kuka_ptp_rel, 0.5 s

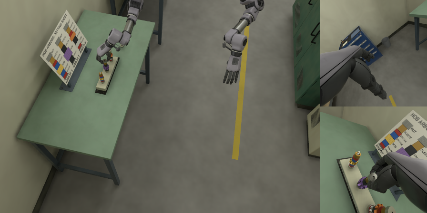R joints -9 7 97 -24 -68 62, 398 -394 163, 0 1 -100, 58 -81 -1, 22, tips 15 28 125, 22 65 126, 5 65 125, -12 43 56, -28 40 51. L joints -24 55 122 30 -54 33, 408 432 305, 0 0 -100, -100 0 0, 96, tips 15 12 123, 26 -105 124, 5 -106 125, -16 -106 122, -40 -102 103. Torso joints 738. Base. Camera 1511 223 1677, -49 -9 -87, -23 97 3

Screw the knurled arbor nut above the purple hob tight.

R: PTP_REL {A1 15.72, A2 -3.79, A3 -17.18, A4 -4.52, A5 -29.68, A6 43.87}
R: GRIP(7.6)
L: PTP_REL {A1 -0.16, A2 0.17, A3 0.03, A4 -0.02, A5 0.13, A6 0.17}
